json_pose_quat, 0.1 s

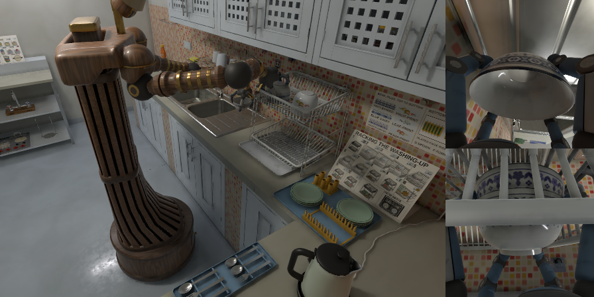R 885 -75 413, 78 21 -59, 23 78 58, 126, tips 0 -102 177, 102 5 178, 1 43 179, -40 5 179. L 864 483 79, -1 39 -92, -49 -80 -34, 130, tips 0 77 179, 73 -1 179, 0 -73 179, -73 0 179. Base. Camera 78 -1462 980, 25 80 -54, 95 -31 0
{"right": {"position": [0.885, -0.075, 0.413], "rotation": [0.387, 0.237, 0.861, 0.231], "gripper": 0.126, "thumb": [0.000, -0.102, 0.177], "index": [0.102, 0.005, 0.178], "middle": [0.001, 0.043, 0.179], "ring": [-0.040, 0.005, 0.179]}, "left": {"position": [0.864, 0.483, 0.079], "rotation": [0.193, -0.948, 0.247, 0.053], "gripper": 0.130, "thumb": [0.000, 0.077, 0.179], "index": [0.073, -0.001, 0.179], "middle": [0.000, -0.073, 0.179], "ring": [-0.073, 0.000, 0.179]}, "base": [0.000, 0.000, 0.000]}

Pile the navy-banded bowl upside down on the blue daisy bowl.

{"right": {"position": [0.884, -0.074, 0.414], "rotation": [0.388, 0.238, 0.859, 0.234], "gripper": 0.128, "thumb": [0.000, -0.103, 0.177], "index": [0.103, 0.006, 0.179], "middle": [0.000, 0.044, 0.179], "ring": [-0.042, 0.005, 0.179]}, "left": {"position": [0.865, 0.471, 0.113], "rotation": [0.209, -0.944, 0.247, 0.060], "gripper": 0.116, "thumb": [0.000, 0.062, 0.178], "index": [0.049, 0.000, 0.176], "middle": [0.000, -0.050, 0.176], "ring": [-0.050, 0.000, 0.176]}}
